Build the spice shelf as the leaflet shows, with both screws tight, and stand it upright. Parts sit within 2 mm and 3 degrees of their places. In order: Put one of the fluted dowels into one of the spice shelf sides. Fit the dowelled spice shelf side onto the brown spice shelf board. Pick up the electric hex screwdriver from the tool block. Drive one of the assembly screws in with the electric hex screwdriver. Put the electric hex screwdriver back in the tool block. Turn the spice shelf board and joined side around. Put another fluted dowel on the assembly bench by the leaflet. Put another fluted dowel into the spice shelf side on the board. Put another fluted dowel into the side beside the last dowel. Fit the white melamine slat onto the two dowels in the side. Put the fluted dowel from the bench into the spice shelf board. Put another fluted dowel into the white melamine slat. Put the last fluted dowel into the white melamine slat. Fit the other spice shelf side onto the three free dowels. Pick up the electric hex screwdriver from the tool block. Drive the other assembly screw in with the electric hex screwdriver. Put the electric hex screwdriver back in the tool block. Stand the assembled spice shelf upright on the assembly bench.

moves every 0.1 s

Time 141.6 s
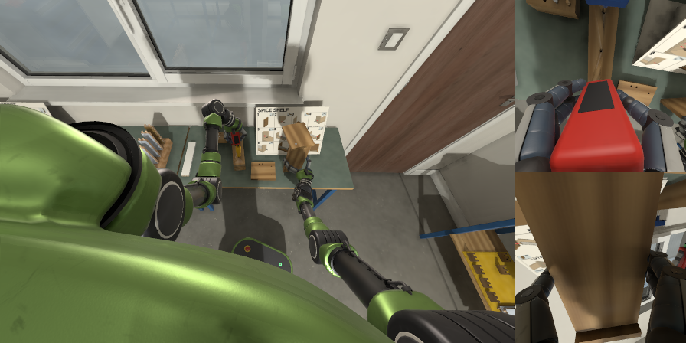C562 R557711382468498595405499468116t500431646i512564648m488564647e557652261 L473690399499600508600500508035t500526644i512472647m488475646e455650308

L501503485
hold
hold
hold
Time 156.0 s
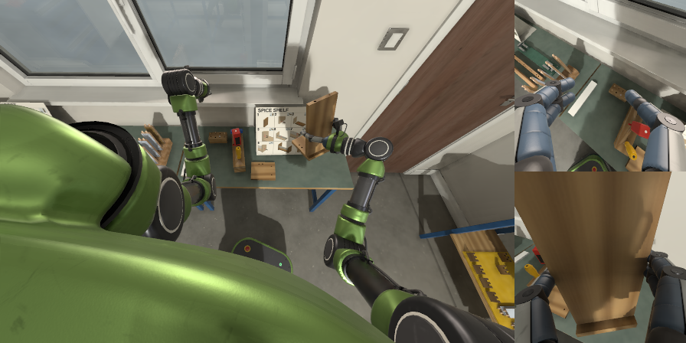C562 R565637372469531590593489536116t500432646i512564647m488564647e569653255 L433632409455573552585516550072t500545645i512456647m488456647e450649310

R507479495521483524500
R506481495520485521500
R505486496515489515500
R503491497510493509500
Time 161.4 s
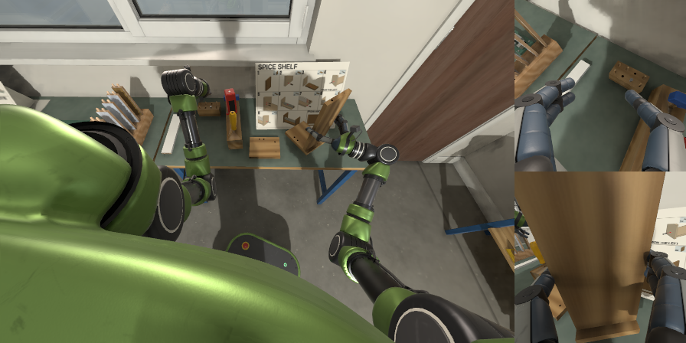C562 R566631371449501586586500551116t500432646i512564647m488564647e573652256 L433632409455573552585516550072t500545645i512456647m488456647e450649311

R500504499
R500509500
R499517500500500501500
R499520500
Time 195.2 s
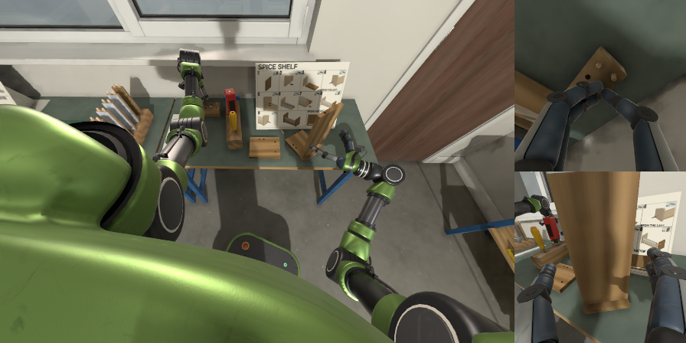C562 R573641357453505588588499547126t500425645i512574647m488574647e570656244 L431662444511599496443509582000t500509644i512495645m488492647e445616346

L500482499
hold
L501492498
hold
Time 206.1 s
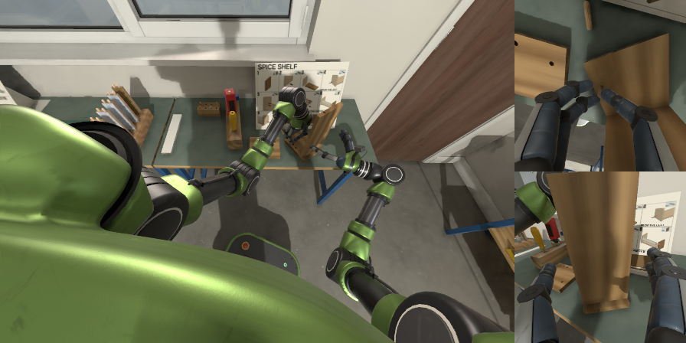C562 R573641358453505588588500547126t500425645i512574647m488574647e570656245 L546669382492599493599509514005t500509645i512482646m488493646e487640315

L499502498
hold
hold
L500500500
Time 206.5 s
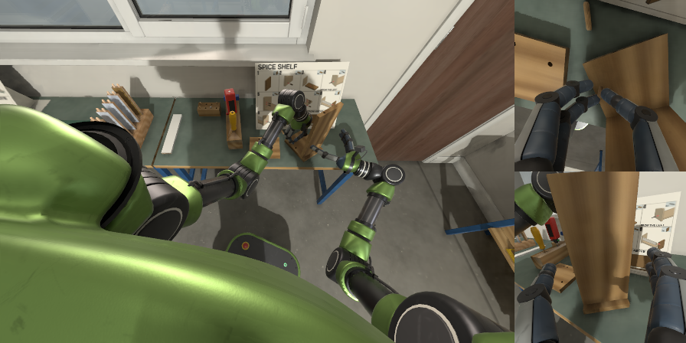C562 R573641358453505588588500547126t500425645i512574647m488574647e570656245 L546670382493600496599508514005t500509645i512482646m488493646e487641314

hold
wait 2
L499501499
L499503499
hold
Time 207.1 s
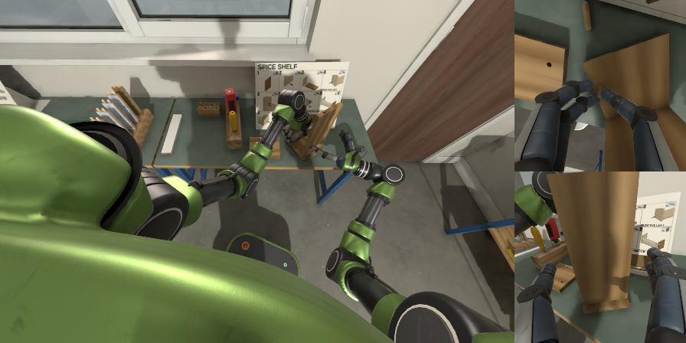C562 R573641358453505588588500547126t500425645i512574647m488574647e570656245 L546670382493600496599508514005t500509644i512482646m488493646e487641314

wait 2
Lt500498499i500498500m500504498
Lt500499500i500499500m500501500
Lt500501500m500499500
Lt500502500i500499500m500498500
Lt500503500i500498500m500497500
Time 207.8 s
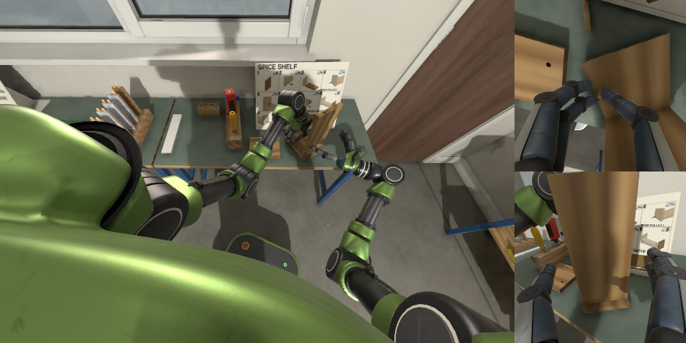C562 R573641358453505588588500547126t500425645i512574647m488574647e570656245 L546671382493600496599508514008t500511645i512480647m488491647e487641314

Li500501500
Lt500502500i500503500
Lt500503500i500505500m500495500
L500499499
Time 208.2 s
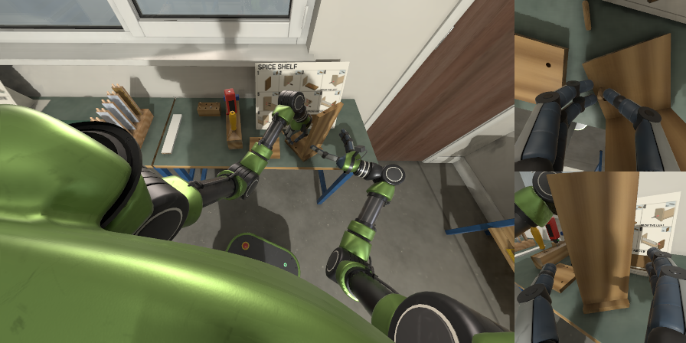C562 R573641358453505588588500547126t500425645i512574647m488574647e570656245 L546671382493600496599508514011t500514645i512483647m488488647e487641314

Lt500503501
L500498499
L500493499m500499500
L499487499
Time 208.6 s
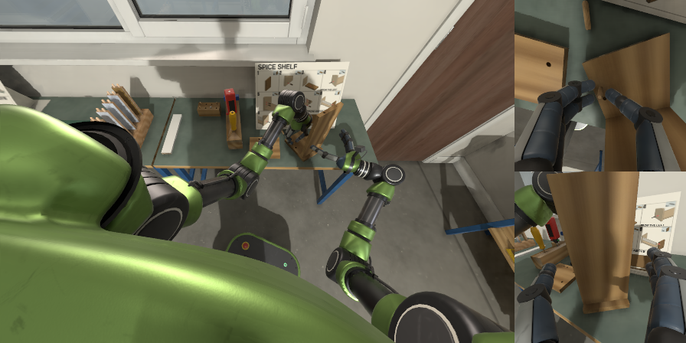C562 R573641358453505588588500547126t500425645i512574647m488574647e570656245 L546670382493600496599508514014t500516645i512484646m488485647e487641314

L497485498
L494488496
L491494494
L489500493
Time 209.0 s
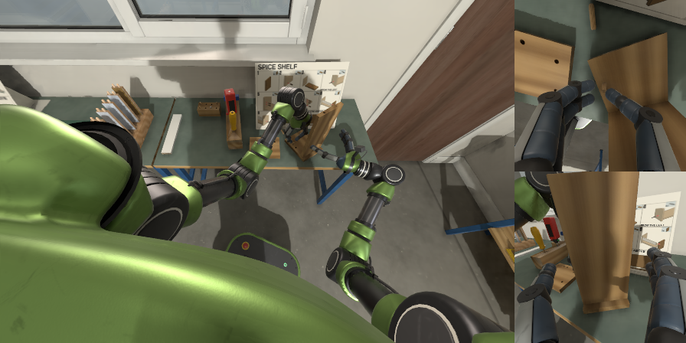C562 R573641358453505588588500547126t500425645i512574647m488574647e570656245 L545667381493600496599508514014t500516646i512484646m488485647e486641314

L491504495
L494508497
L497510499
L497514499
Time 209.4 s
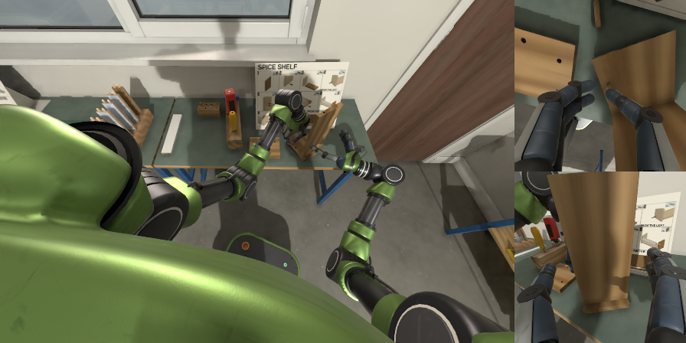C562 R573641358453505588588500547126t500425645i512574647m488574647e570656245 L543668380493600496599507514014t500516645i512484646m488485647e485643313

L497516499
L496517498t500501500
L495516498
Lt500502501
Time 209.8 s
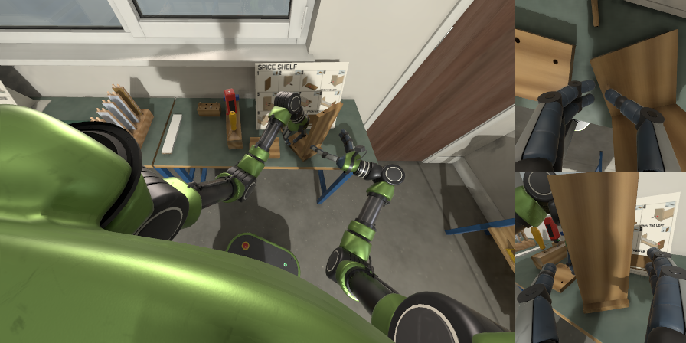C562 R573641358453505588588499547126t500425645i512574647m488574647e570656246 L543670381494600497599506514014t500515644i512484646m488485647e484643313

Lt500503502
Lt500503503
hold
Lt500503504
hold
Lt500504504
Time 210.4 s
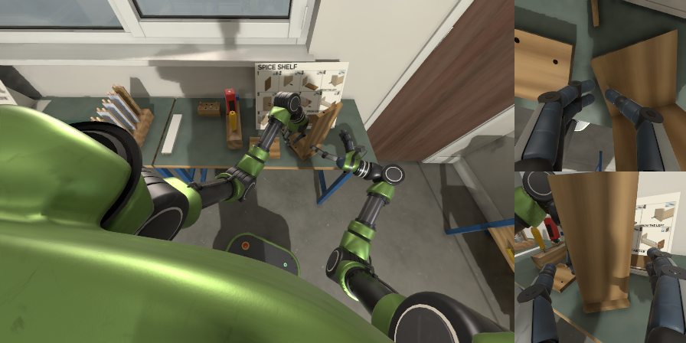C562 R573641358453505588588499547126t500425645i512574647m488574647e570656246 L543670381495600497599505514013t500515645i512484646m488485647e484643313

R498500499 L495512499
R495500492 L496504499
R491500481 L497495499t500505503
R484499464 L498485499
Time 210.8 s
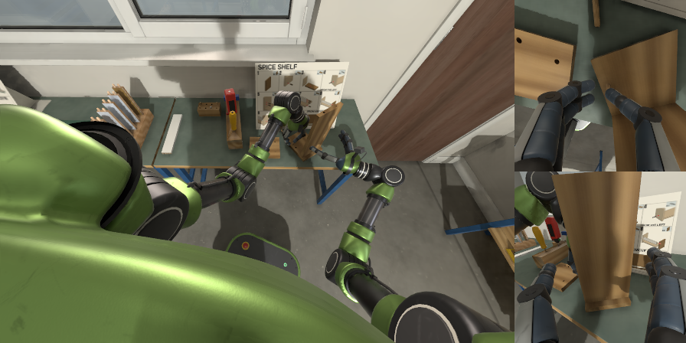C562 R572641356453505588588500547126t500425645i512574647m488574647e569657244 L543669380494600497599506514015t500517647i512484646m488485647e485643313

R478498449 L498475499500500502500
R474497439 L497472498502501501500t500501500
R472498436 L492476497505504502500t500498498
R476498446 L482487496511510503500
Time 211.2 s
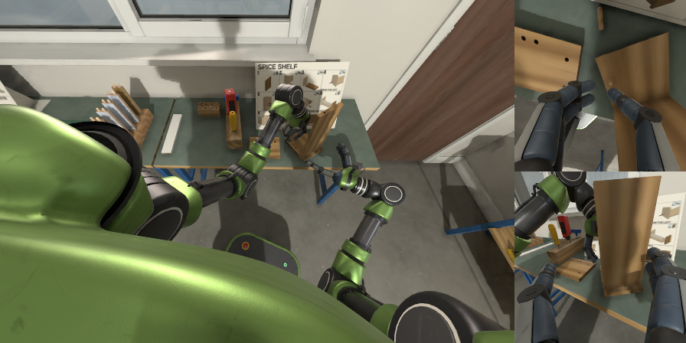C562 R565641339454505589589499546126t500425645i512574647m488574647e559660228 L542662380492600498599508513017t500519648i512484646m488485647e486642314

R481499459 L471496495518516506500t500498498
R488500476 L460501493526524509500t500499499
R494500488 L451503490532530512500
L446502487535535514500
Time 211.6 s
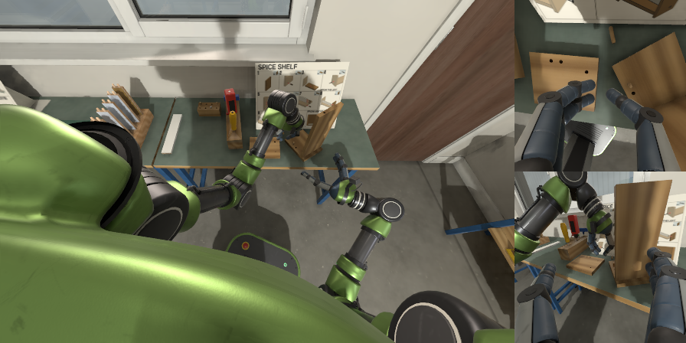C562 R560641328454505588589500546126t500425645i512574647m488574647e553660219 L531661379487596525599515494015t500517646i512484646m488485647e480649304

L443501485535538516500
L441499484535539518500
L439498485534540520500
L437495485533540521500
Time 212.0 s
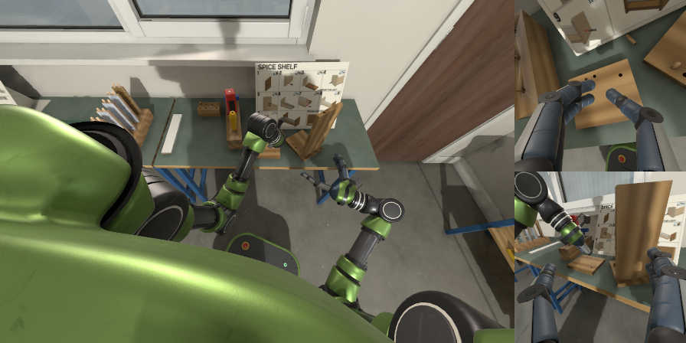C562 R560641328453505588588500547126t500425645i512574647m488574647e553660219 L513661376491576564585539465015t500517646i512484646m488485647e465658284

L437493486532540522500
L437490487530540522500
L438488489528540523500
L440486492526540523500
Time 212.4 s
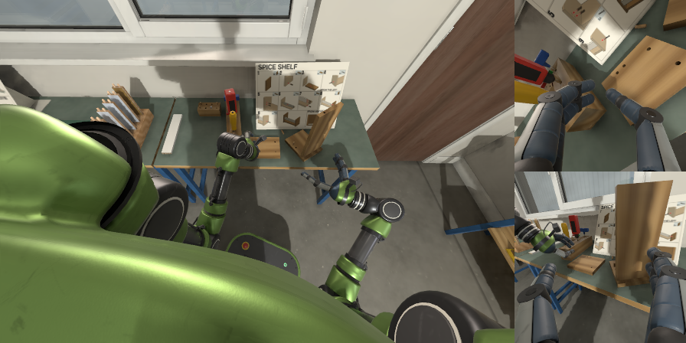C562 R560641328453505588588499547126t500425645i512574647m488574647e554660220 L493658374510551586553570452015t500517646i512484646m488485647e454660263

L442485495525539523500
L444485498524539523500
L445485500523539524500
L446485504523540525500
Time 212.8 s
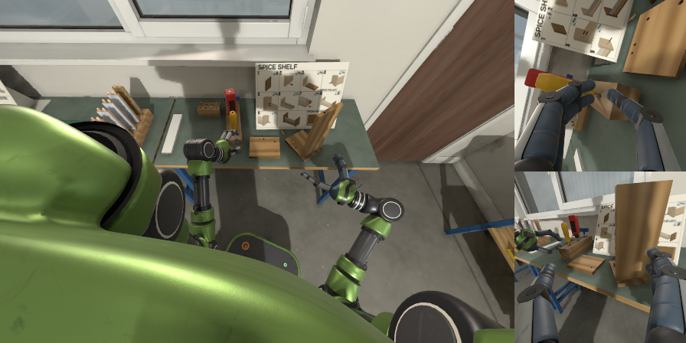C562 R560641329453505588588500547126t500425645i512574647m488574647e554660220 L476653373538533586513591460015t500517646i512484646m488485647e456659256

L447485508522541527500
L450486512522542528500
L453487516521542530500
L457489519519542531500
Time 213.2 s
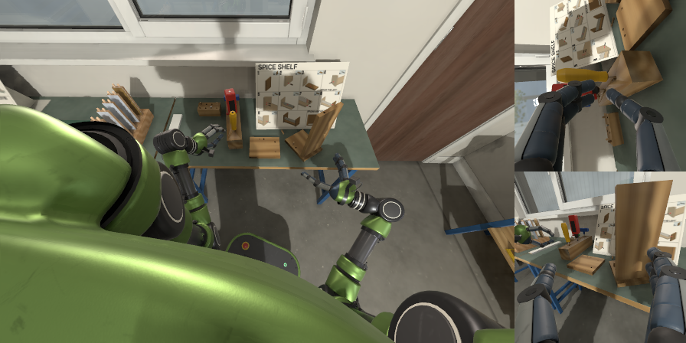C562 R560641329453505588588500547126t500425645i512574647m488574647e554660220 L461648376566529570472595486015t500517646i512484646m488485647e454660270

L462490522518541532500
L468492525517541533500
L473495527516541534500
L479497529514540536500
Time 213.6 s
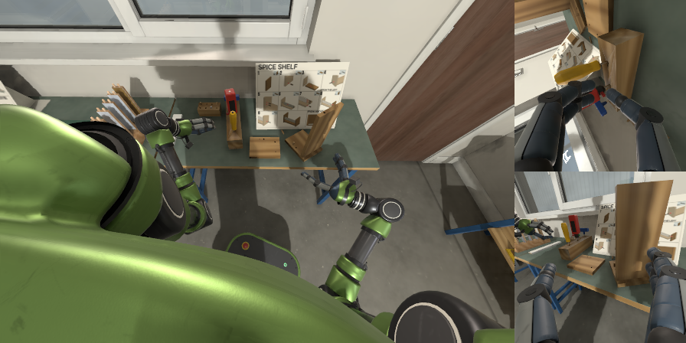C562 R560641328453505588588499547126t500425645i512574647m488574647e554660219 L451646383579544543444579524015t500517646i512484646m488485647e445657290

L485500529512539537500
L491503530511539539500
L496505530509539540500
L500507530507538541500
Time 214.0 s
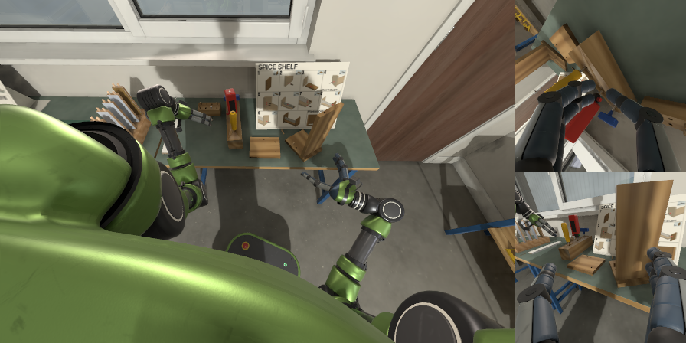C562 R560641328453505588588499547126t500425645i512574647m488574647e554660219 L447648392569571517436548560015t500517646i512484646m488485647e442651306

L504509529505537541500
L508510528503536541500
L511510526501534540500
L513509521500529535500
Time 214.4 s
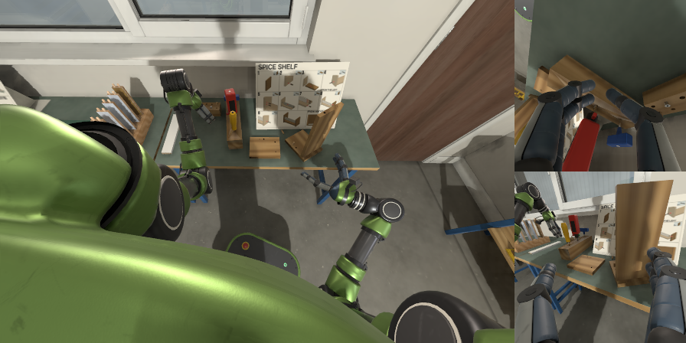C562 R560641328453505588588499547126t500425645i512574647m488574647e554660219 L447652401534594499451519585015t500517646i512484646m488485647e448646317

L512507515499522527500
L508503509500513517500
L504501504
hold
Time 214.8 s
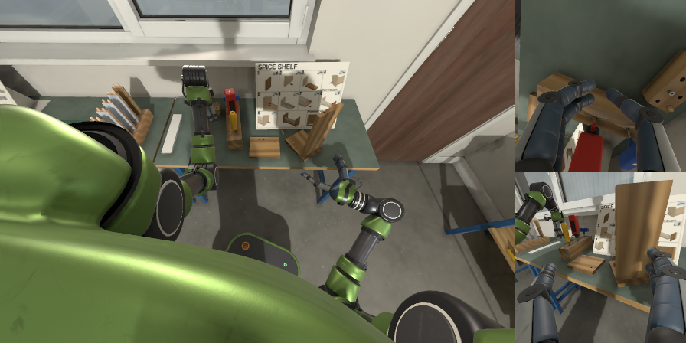C562 R560641328453505588588499547126t500425645i512574647m488574647e553660219 L449654405510599494464509593015t500517646i512484646m488485647e453644320

hold
hold
L500499499500500500500
hold
hold
R500500500
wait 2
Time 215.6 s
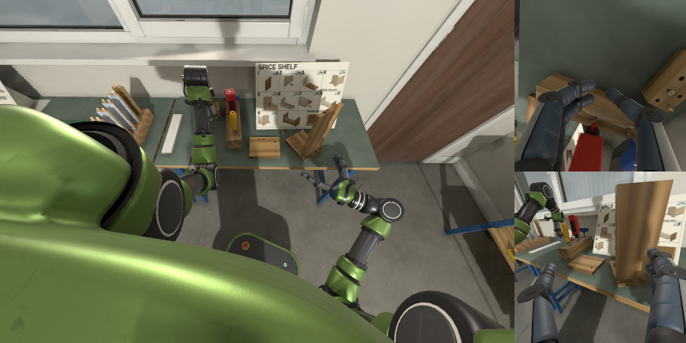C562 R560641328453505588588499547126t500425645i512574647m488574647e554660219 L449654405510599494465509593015t500517646i512484646m488485647e453644320

hold
hold
B500503500
B499512500
R500499499 B498525500
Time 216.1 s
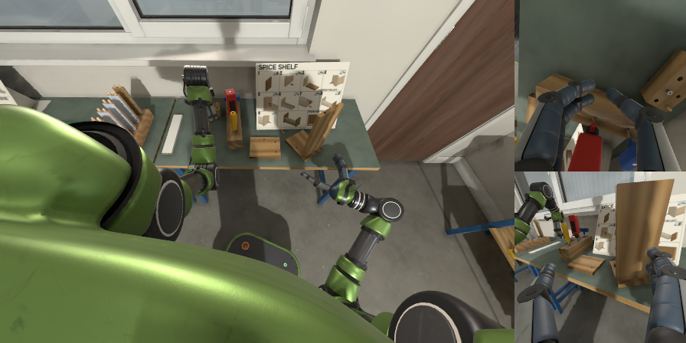C562 R560641329453505588588500547126t500425645i512574647m488574647e552660220 L449654405509599494465509593015t500517646i512484646m488485647e452644320

B497538500
B496548500
B495556500
B494562499
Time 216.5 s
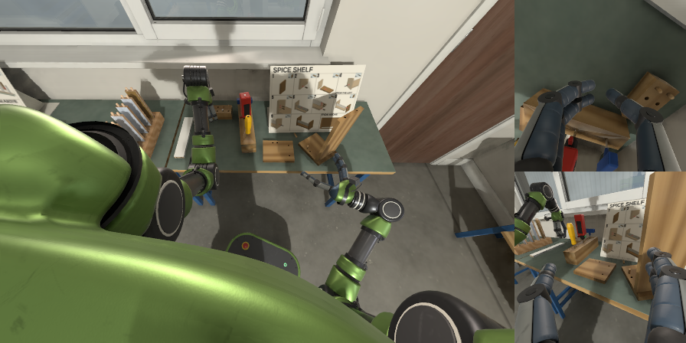C562 R560641328453505588588499547126t500425645i512574647m488574647e553660219 L449654405509599494465509593015t500517646i512484646m488485647e453644320

B494564499
B494563500
B495560500
B495554500
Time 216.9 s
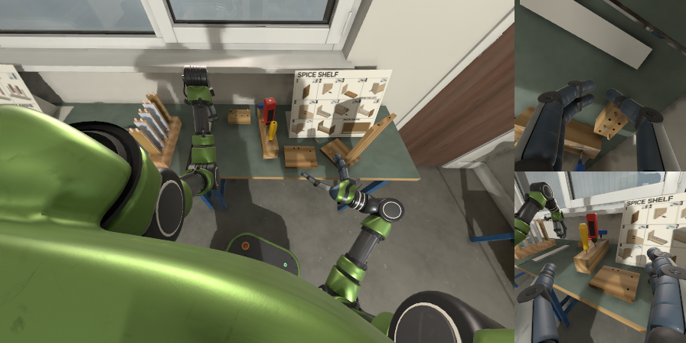C562 R561641328453505588588499547126t500425645i512574647m488574647e554660219 L450654405510599494465509593015t500517646i512484646m488485647e454644319

L502499499 B496544500
R502500498 B497533500
B498521499
hold
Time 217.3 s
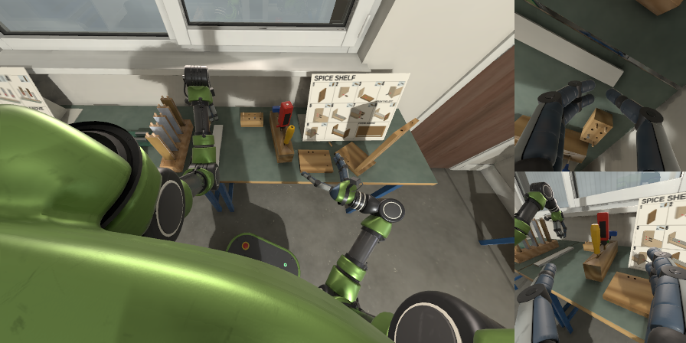C562 R561641328453505588588499547126t500425645i512574647m488574647e555660219 L451655404510599494465509593015t500517646i512484646m488485647e455644319

hold
L503498499 B500500500
L509499502
L517500507
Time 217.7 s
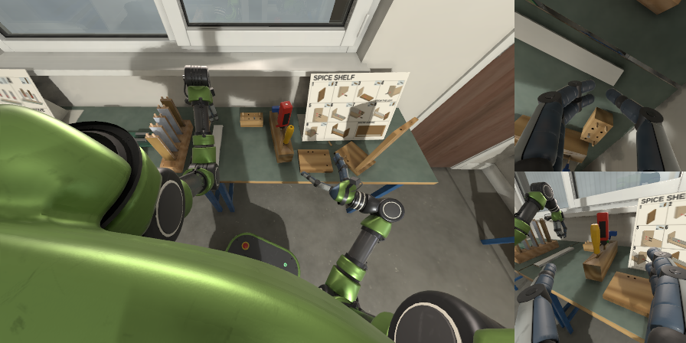C562 R560641329453505588588500547126t500425645i512574647m488574647e553660219 L450654405509599494465509593015t500517646i512484646m488485647e453644320

L535499514
L552498519
L564498523
L566499524
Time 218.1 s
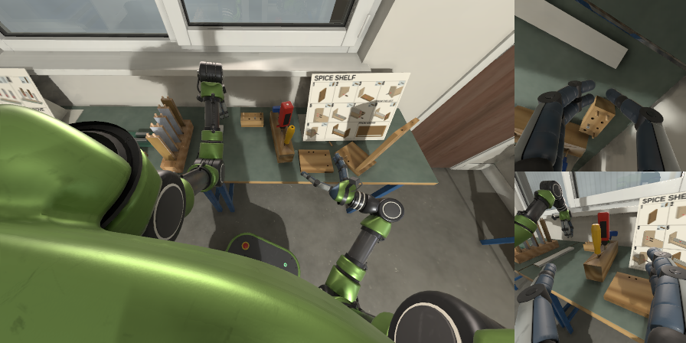C562 R560641328453505588588499547126t500425645i512574647m488574647e554660219 L464654410510599494465509593015t500517646i512484646m488485647e459641324

L558499521
L546501516500500500500
L531505510
L519511505
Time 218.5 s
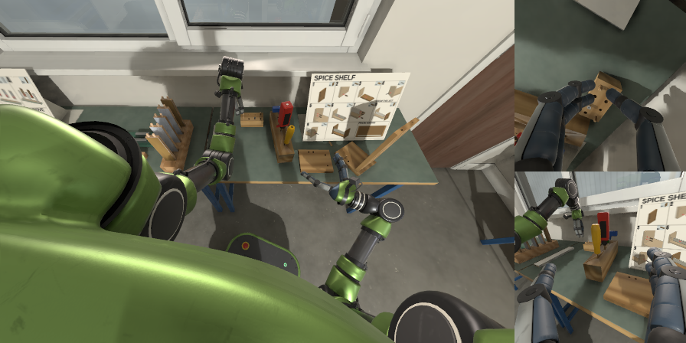C562 R560641328453505588588499547126t500425645i512574647m488574647e553660219 L480655416509599493465509593015t500517646i512484646m488485647e467637328

L509517503
L504521501
L501517500
L500510499
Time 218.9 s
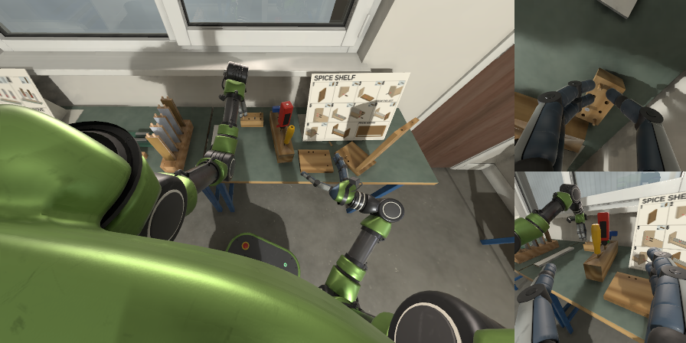C562 R560641328453505588588499547126t500425645i512574647m488574647e553660219 L483661417509599493465509593015t500517646i512484646m488485647e467638327

hold
hold
hold
hold
L501504497
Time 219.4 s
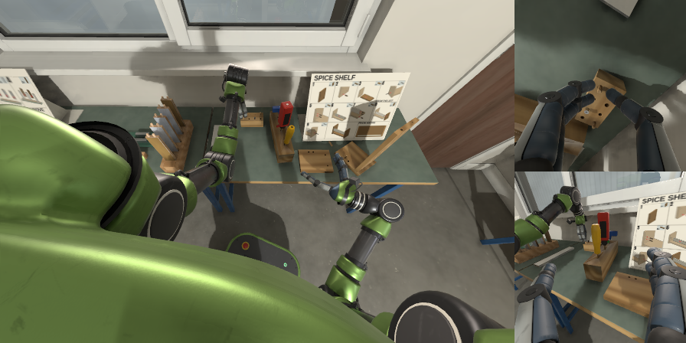C562 R560641328453505588588499547126t500425645i512574647m488574647e553660219 L482662417509599494465509593015t500517646i512484646m488485647e467638326

L501509495
L501513495
L500513497
L500510498
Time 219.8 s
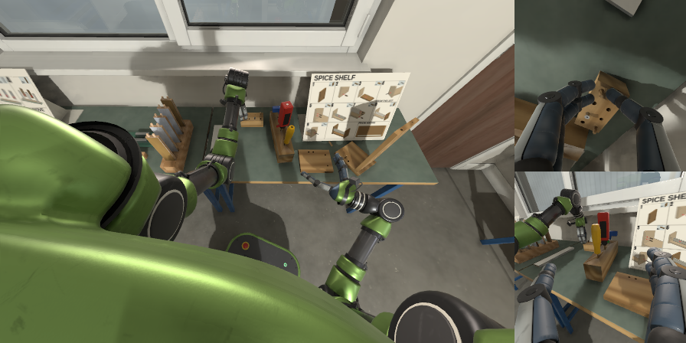C562 R560641328453505588588499547126t500425645i512574647m488574647e553660219 L483665416509599494465509593015t500517646i512484646m488485647e467639325

hold
hold
hold
Lt500496500i500505500m500505500
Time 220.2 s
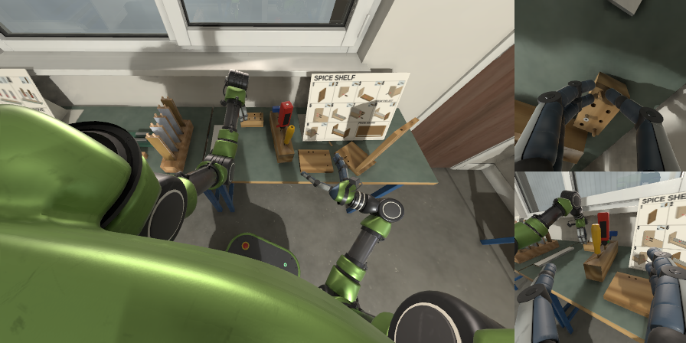C562 R560641328453505588588499547126t500425645i512574647m488574647e553660219 L483666416509599494465509593014t500516645i512485646m488485647e467640325

hold
Li500505500m500505500
Lt500496500i500505500m500505500
Lt500496501i500505500m500505500
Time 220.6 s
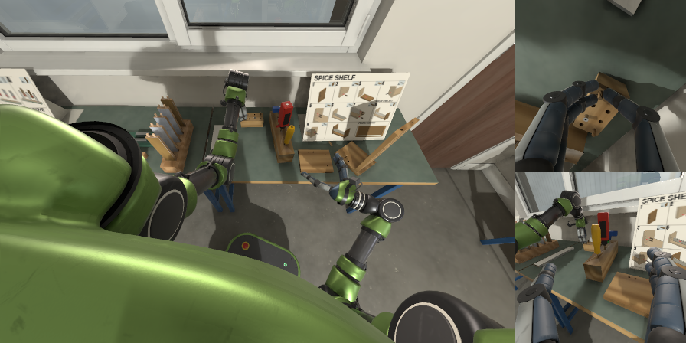C562 R560641328453505588588499547126t500425645i512574647m488574647e553660219 L483666416509599494465508593004t500512645i512490647m488491647e467640325

Li500505500m500505500
Lt500501501i500502500m500501500
Lt500498498i500501499m500503498
Lt500495497i500503498m500505497
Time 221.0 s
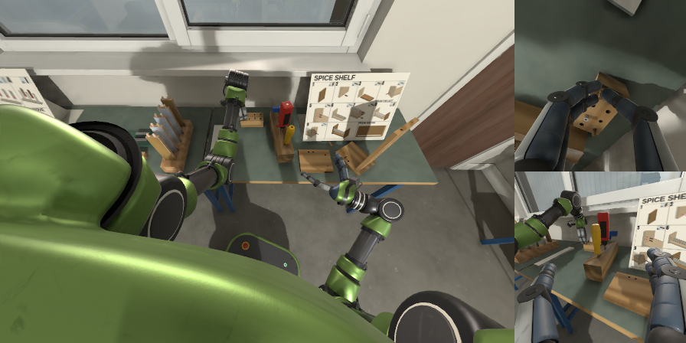C562 R560641328453505588588499547126t500425645i512574647m488574647e553660219 L483666416509599494465509593001t500511645i512494646m488492647e467640325

hold
Lt500495498i500503499m500505498
hold
hold
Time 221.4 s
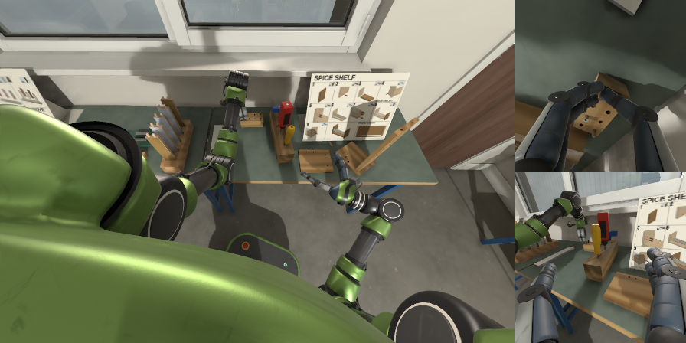C562 R560641328453505588588499547126t500425645i512574647m488574647e553660219 L483666416509599494465509593000t500509644i512497645m488492646e467640324

Lt500496499m500506498
hold
hold
L500499499
L500497498
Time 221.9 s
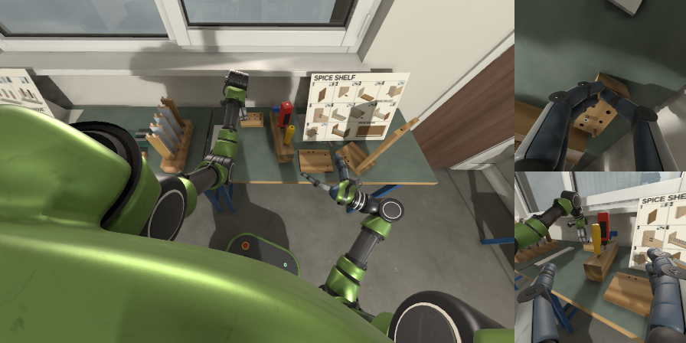C562 R560641328453505588588499547126t500425645i512574647m488574647e553660219 L483666416509599494465509593000t500509644i512497645m488492647e467640324

L500495499
L500494499
L500493499
L500492499
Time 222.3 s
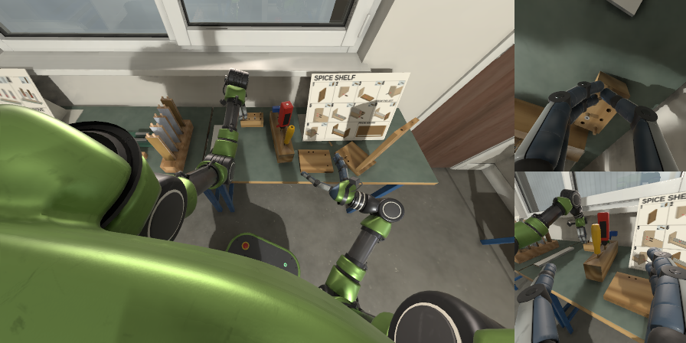C562 R560641328453505588588499547126t500425645i512574647m488574647e553660219 L483665416509599494465509593000t500509644i512497645m488492647e467640325

L500488499
L500485499
L500483499
L500483499
